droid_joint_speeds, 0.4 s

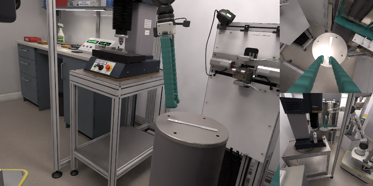R joints 3 32 73 -4 64 23, 1057 -77 885, 19 -7 -98, -41 -91 -2, 33. Torso joints 180. Camera 830 -883 1151, 11 95 -29, 99 -8 8

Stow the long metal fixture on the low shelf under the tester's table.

[-0.18, -0.39, 0.52, -0.09, -0.46, -0.03, 0.64, 0.000]
